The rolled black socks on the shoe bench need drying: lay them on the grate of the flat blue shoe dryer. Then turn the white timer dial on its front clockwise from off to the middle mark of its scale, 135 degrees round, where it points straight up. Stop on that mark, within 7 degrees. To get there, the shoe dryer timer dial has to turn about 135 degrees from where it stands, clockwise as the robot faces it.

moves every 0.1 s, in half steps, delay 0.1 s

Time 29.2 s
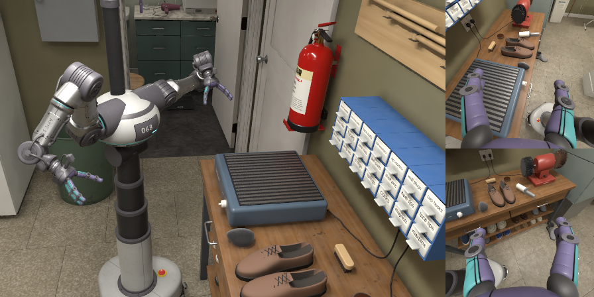C533 R418666453584550479479495402083t500450596i508549597m492549597e409609495 L502652570535556425407509464083t500550596i508451597m492451597e484664645

hold
L505504487500496500500t500496500i500504500m500504500
L518510466501488502500t500494502i500505502m500505502
L529520444499480503500t500481504i500515504m500515504
L535530425499472503500t500499499i500501499m500501499
L536536415499468503500t500492501i500506501m500506501
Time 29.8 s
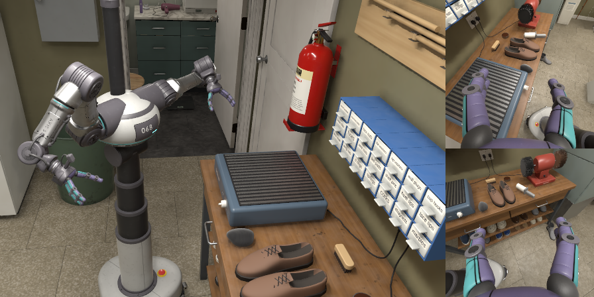C533 R418666453584550479479495402083t500450596i508549597m492549597e409609495 L507655561543556429412508453069t500539599i508459599m492459599e487658643

L532542410498466504500t500508497i500494497m500494497
L530548409499464506500e552430396
L525550413499462506500
L520554416498462504500
L515556419498464504500
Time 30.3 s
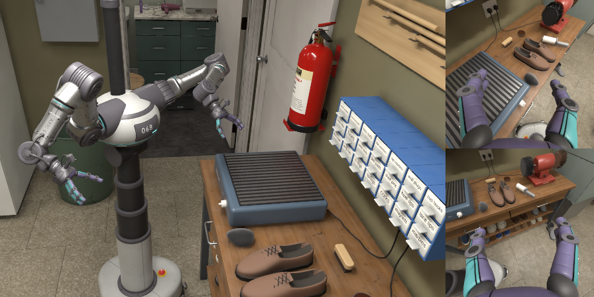C533 R418666453584550479479495402083t500450596i508549597m492549597e409609495 L515668538561559447432505427079t500545596i508455597m492455597e500638618

L511558424498464504500
L508558427498462504500
L504560429498462504500
L501562431499462506500
L499562435501464504500
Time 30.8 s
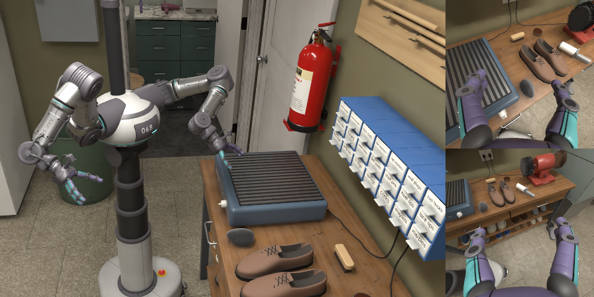C533 R418666453584550479479495402083t500450596i508549597m492549597e409609495 L518684518573561470461501408080t500546596i508454596m492454596e503638583

L499562438501466504500
L497558446499468503500
L495550455499472503500
L495538465499478503500
L497528475499484503500
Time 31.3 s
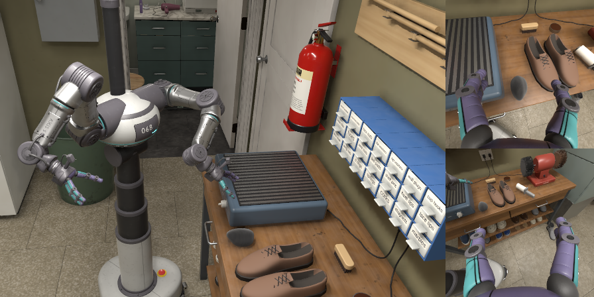C533 R418666453584550479479495402083t500450596i508549597m492549597e409609495 L517700503577564492489501401080t500546596i508454596m492454596e495651559

L498518487498490501500
hold
L500500500
hold
hold
R500504500 L500504500
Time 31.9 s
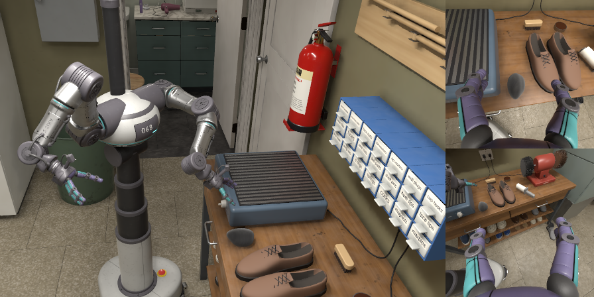C533 R418666453584550479479495402083t500450596i508549597m492549597e409609495 L517703500577564496496500400080t500546596i508454596m492454596e491656554

R500516500e500516500 L500516500e501522502
R500532500e501534502 L500530500e502538503
R500544500e500544500 L500544500e501546502
R498552501e498546494 L500552500e499548498
R498550501e498544494 L500550500e499546498
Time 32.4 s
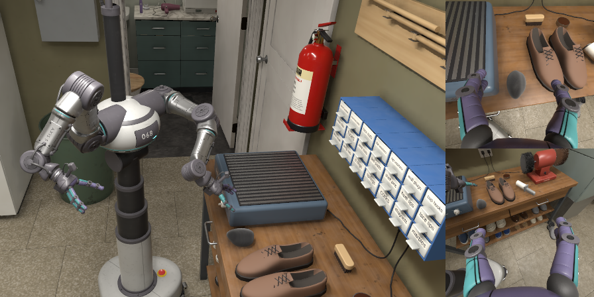C533 R418674453584550479479495402083t500450596i508549597m492549597e409615495 L517711500577564496495500400080t500546596i508454596m492454596e492663554

R500542500e500542500 L500542500e500542500
R501540502e501542502 L498540501e501542502
R501540502e500542500 L498540501e501542502
R500538500e500540500 L500540500e500540500
R500536500e499540503 L500536500e500538500
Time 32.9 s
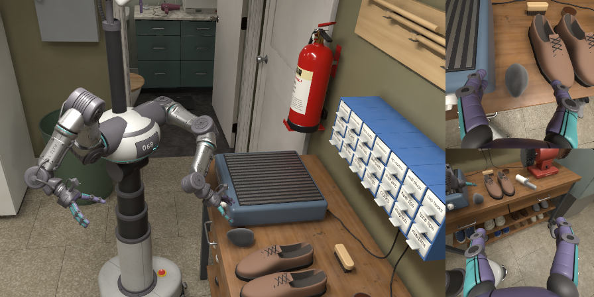C533 R418686453584550479479495402083t500450596i508549597m492549597e409627494 L517723500577564496495500400080t500546596i508454596m492454596e492675554

R498528501e501538509 L500526500e501532502
L500512500
R500502500
hold
hold
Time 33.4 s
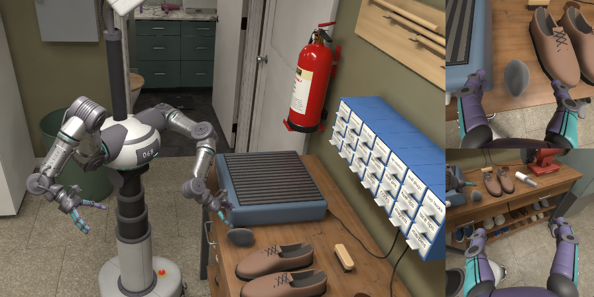C533 R418691453584550479479495402083t500450596i508549597m492549597e409633495 L517728500577564496495500400080t500546596i508454596m492454596e492681554

hold
L510522500
L519544499
L524556500
L524560500
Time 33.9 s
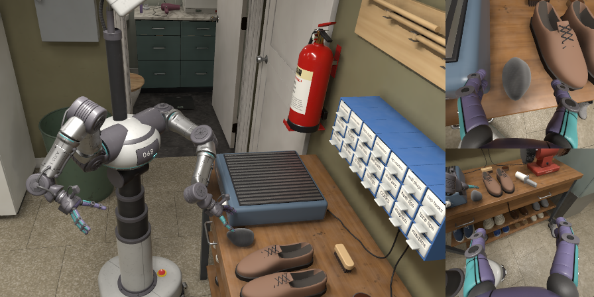C533 R418691453584550479479495402083t500450596i508549597m492549597e409633495 L519734500577564496495500400080t500546596i508454596m492454596e491684553

L524560500
L523558499
L519548499
L513534501
L508518502
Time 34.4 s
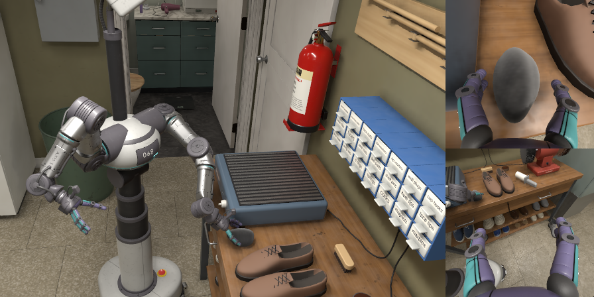C533 R418691453584550479479495402083t500450596i508549597m492549597e409633495 L525749500577564496495500400080t500546596i508454596m492454596e488696551

hold
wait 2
Lt500496500i500504500m500504500
Lt500494500i500506500m500506500
Li500506500m500506500
Lt500497500i500506500m500506500
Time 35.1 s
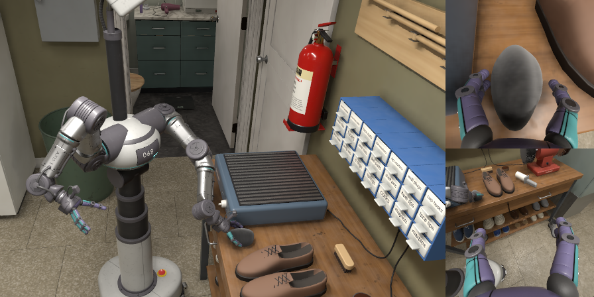C533 R418691453584550479479495402083t500450596i508549597m492549597e409633495 L526750500577564496495500400071t500542596i508459597m492459597e487698551

Lt500498500i500506500m500506500
Lt500498500i500506500m500506500
Lt500502500i500501500m500506500
Lt500497501i500504501m500503501
Lt500486501i500510501m500509501
Lt500476500i500517500m500514500
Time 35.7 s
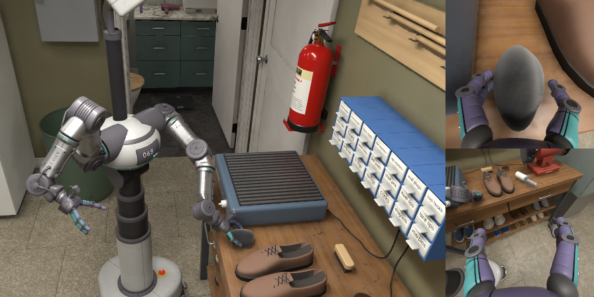C533 R418691453584550479479495402083t500450596i508549597m492549597e409633495 L526750500577564496495500400066t500542596i508463596m492465596e487698551

Lt500475499i500519499m500517499
Lt500476498i500520498m500519498
L500500500i500520498m500519498
Lt500478497
hold
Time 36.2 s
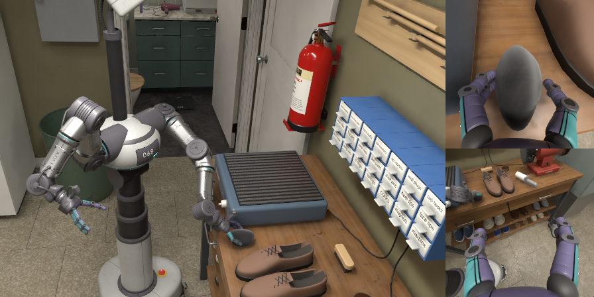C533 R418691453584550479479495402083t500450596i508549597m492549597e409633495 L526750500577564496495500400055t500535596i508467597m492469597e487698551

hold
L500496500
L500486500t500480498i500521497m500519497
L498476501t500477496i500521496
L498466501
L498450504
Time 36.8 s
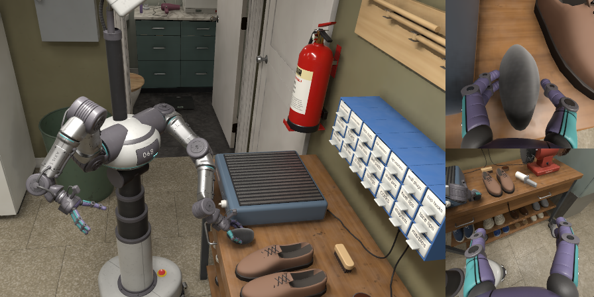C533 R418691453584550479479495402083t500450596i508549597m492549597e409633495 L526748500577564496495500400049t500532596i508471597m492473597e488696551

L496430505
L496414508
L494406509
L499414516500502500500
L505432528501506502500
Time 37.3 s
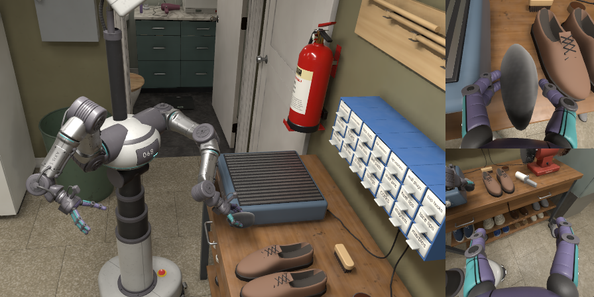C533 R418691453584550479479495402083t500450596i508549597m492549597e409633495 L525728501577564496495500400045t500530596i508473597m492474597e493682555

L509452535501506502500
L510470532500506500500
L508484522
L504494509500502500500
hold
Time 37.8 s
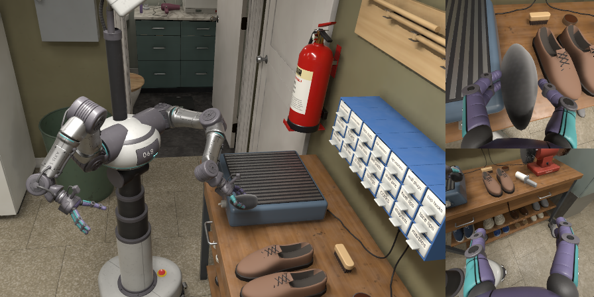C533 R418691453584550479479495402083t500450596i508549597m492549597e409633495 L527717509576564493491500400044t500529596i508473597m492475597e499672565

Lm500516496
hold
L504500512500502500500
L512500531500504500500
L520500554500506500500
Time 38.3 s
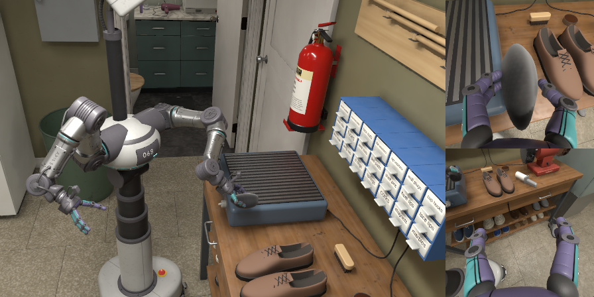C533 R418691453584550479479495402083t500450596i508549597m492549597e409633495 L528717511576564492489500401043t500529596i508474597m492475596e499672566

L529500574500508500500e532494578
L536500587501510502500e531496598
L536500592501512502500
L537498593500512500500
L536500594500512500500
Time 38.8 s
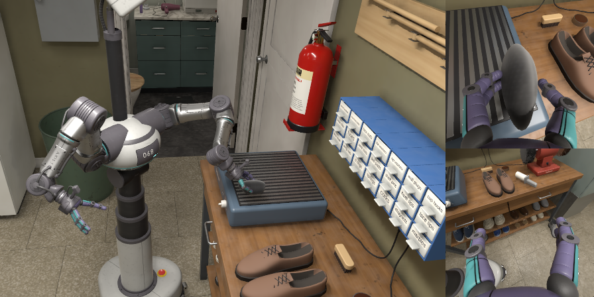C533 R418691453584550479479495402083t500450596i508549597m492549597e409634495 L536717532574565485480500402043t500529596i508474597m492475596e507670588

L536502592501512502500
L536504587501510502500
L529514574500508500500
L519530552500506500500
L512538531500504500500
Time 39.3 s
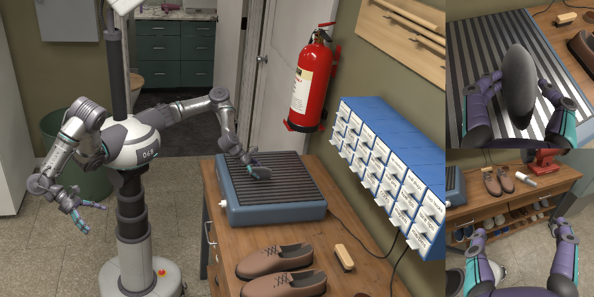C533 R418691453584550479479495402083t500450596i508549597m492549597e409634495 L545719554572565478471500404043t500529596i508474597m492475596e505673614

L506534513
L502524503
L500510500
hold
Lt500478495i500519496m500519496
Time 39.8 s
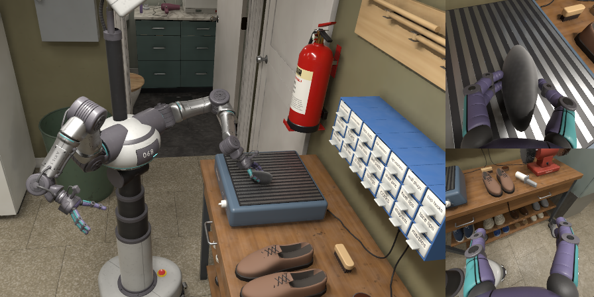C533 R418691453584550479479495402083t500450596i508549597m492549597e409634495 L547726557572565477470500405040t500528596i508475596m492476596e505676617

hold
R509506503497498499500t500503500i500497500m500497500e514506495 Lt500489499i500510499m500510499
R531520506493496497500t500507500i500493500m500493500e533516487 Lt500501500i500500499m500500499
R553536510488492494500t500510500i500490500m500490500e536520485 Li500499500m500499500
R572548513484490491500t500511500i500490500m500490500 L500500500t500501500
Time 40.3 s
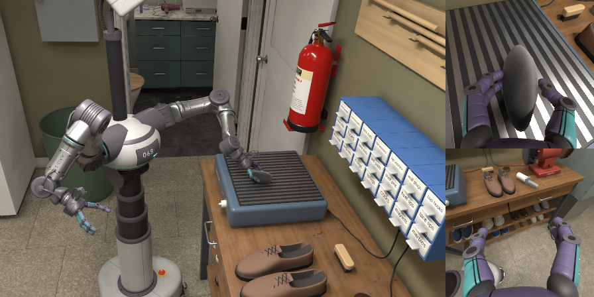C533 R423694454585548479481492402078t500455596i508544597m492544597e412635494 L547726557572565477470500405043t500529596i508474596m492475596e505676617

R583556518482488491500t500509500i500490500m500490500 Li500499500m500499500
R586558523479486490500t500507500i500489500m500489500e526528475 Lt500501500i500499500m500499500
R586558530479486490500t500506500i500491500m500491500e528534474 Lt500504500i500495500m500495500
R585556536479486490500t500505500i500496500m500496500e537540477 Lt500508500i500491500m500490500
R583554543478486489500t500504500i500500499m500500499e548548482 Lt500511500i500488500m500487500
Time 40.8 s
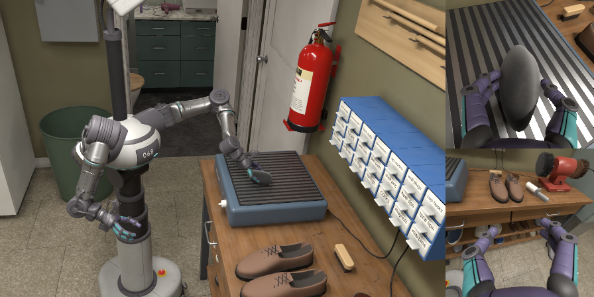C533 R446709460591536482491475404051t500467597i508529597m492529597e420643488 L546726557572565477470500405051t500533596i508470597m492471597e505676617

R581552551476486490500t500504500i500493499m500493499e554554490 Lt500510500i500488500m500488500
R579548558476484490500t500497500i500499500m500499500e556554500 L496488501t500510500i500489500m500489500
R574544565478484489500t500499499i500499500m500499500e556554510 L486466505t500509500i500490500m500490500
R569540572477486487500t500501499i500499500m500499500e555554520 L474444508
R566536578475486488500t500515498i500489499m500489499 L460432513
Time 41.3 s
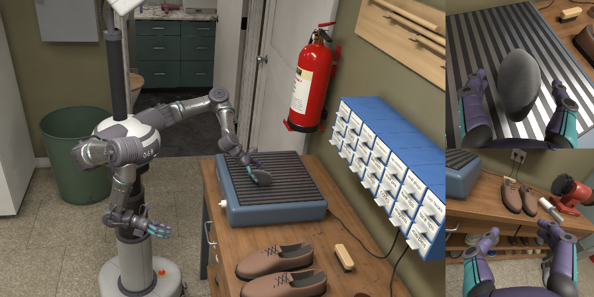C533 R467722476597523489500455411047t500469596i508527597m492527597e435657486 L545721558572565477470500405083t500548596i508452597m492452597e504675618

R561534585476484490500t500501500i500501500m500501500 L451434517
R554530589479484490500t500499500 L446448517
R549526592479486490500e531540527 L451462514
R546522595479486490500i500503500m500503500e518538509 L462474512
R542518597479486490500e513544505 L476484507
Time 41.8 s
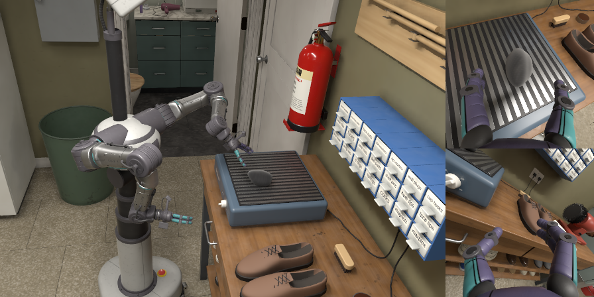C533 R483731500599512498506436423044t500472596i508527597m492527597e447670495 L532707562572565477470500405083t500550596i508451597m492451597e499672626

R538516600479486490500e513548508 L489494502
R538516600479486490500e512552511
R539518595479486490500e512556514
R539522582482486491500e509556513 Le500496500
R541528564482488491500e505556511 Le503508501
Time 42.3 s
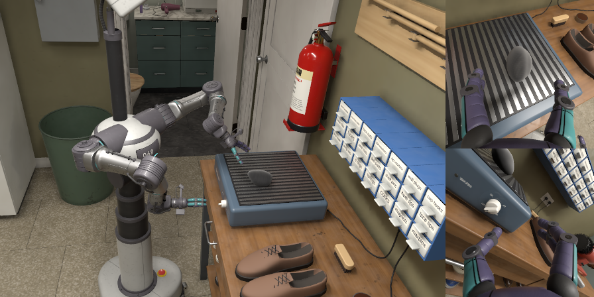C533 R494736526600504509508422438044t500472596i508527597m492527597e450683497 L530706562572565477470500405083t500550596i508451597m492451597e499672627

R538530542484490491500e500552507
R530528523489492495500e498536504
R518520509493494497500
hold
hold
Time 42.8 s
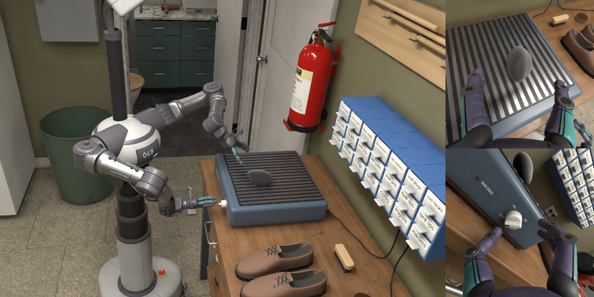C533 R502742534599500516508415447044t500472596i508527597m492527597e451695500 L530706562572565477470500405083t500550596i508451597m492451597e499673627

hold
hold
R512508504e497514499
R523516506e494528499
R527516508e496524505
R527510508e501514512
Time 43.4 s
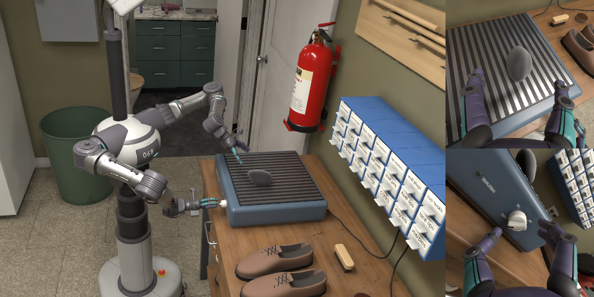C533 R505744535599500516508415447044t500472596i508527597m492527597e450698500 L530706562572565477470500405083t500550596i508451597m492451597e499673627

R526504506e500510507
R524500503e498508501
R514498500
hold
hold
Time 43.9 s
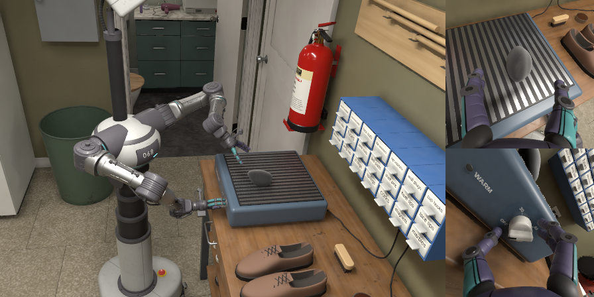C533 R511745536599500516508415447044t500472596i508527597m492527597e450701502 L530706562572565477470500405083t500550596i508451597m492451597e499673627

hold
Rt500504500i500497500m500497500
Rt500507500i500493500m500493500
Rt500510500i500490500m500490500
Rt500511500i500488500m500488500
Rt500504499i500497499m500497499
Rt500513496i500491497m500491497
